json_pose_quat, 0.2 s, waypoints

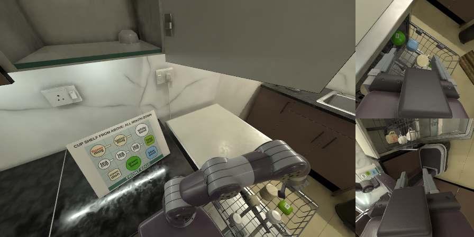R 290 -404 912, 1 70 -71, -1 -71 -70, 42. L 624 75 860, 60 26 -76, 40 -92 0, 94. Base. Head 60 40. Camera -15 71 1523, 38 66 -64, 87 -50 0
{"right": {"position": [0.290, -0.404, 0.912], "rotation": [0.379, -0.925, 0.006, -0.005], "gripper": 0.042}, "left": {"position": [0.624, 0.075, 0.860], "rotation": [0.070, -0.918, -0.191, -0.340], "gripper": 0.094}, "base": [0.000, 0.000, 0.000], "head": [1.047, 0.699]}

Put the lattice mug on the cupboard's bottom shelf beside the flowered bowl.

{"right": {"rotation": [0.380, -0.925, 0.006, -0.005]}, "left": {"position": [0.648, 0.038, 0.818], "rotation": [0.093, -0.897, -0.210, -0.377]}, "head": [1.046, 0.698]}
